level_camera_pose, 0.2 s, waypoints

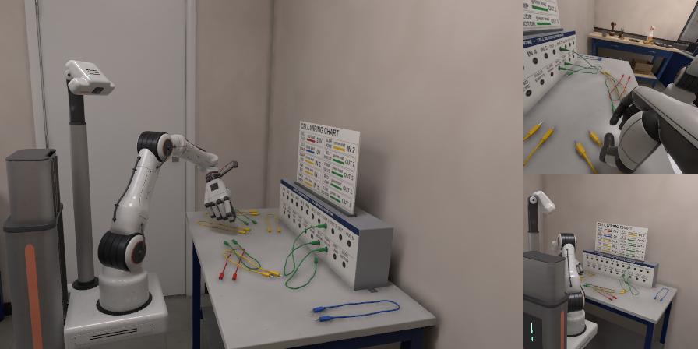R -97 515 1530, 43 90 0, 2 -1 -100, 9, tips 24 45 155, 25 88 157, 9 62 105, -14 57 94, -30 55 85. Base. Camera 573, 1 20 98, 100 -4 0
R476629633543590500502499400009t500500500i500500500m500500500r500500500l500500500 B500500500

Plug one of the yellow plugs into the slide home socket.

R476631633542591501502500400009i500499500l500501499 B500499500
